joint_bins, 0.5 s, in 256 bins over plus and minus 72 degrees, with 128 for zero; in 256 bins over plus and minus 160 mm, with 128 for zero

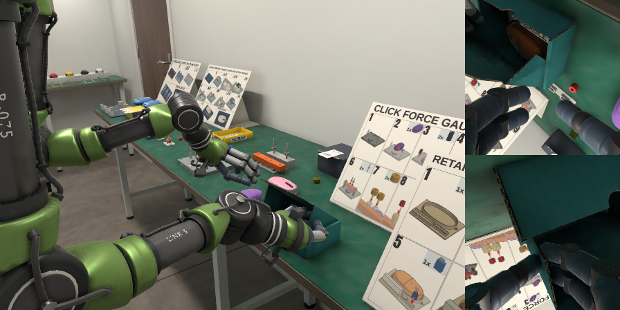R joints -32 -13 96 -60 -43 -18, 531 -8 81, 78 53 -33, -46 84 28, 0, tips 0 -8 145, 12 6 146, -12 8 146. L joints -4 -22 125 -15 -79 -47, 461 181 122, 70 -34 -62, -20 75 -63, 24, tips 0 21 146, 12 -20 146, -12 -20 146. Torso joints 687. Base. Camera 154 -615 505, 30 89 -35, 94 -33 -5

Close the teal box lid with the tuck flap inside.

128 128 128 128 128 128 0 128 128 128 128 128 128 128 128 128 120 157 109 137 101 118 48 128 128 128 128 128 128 128 128 128 128 128 128 128
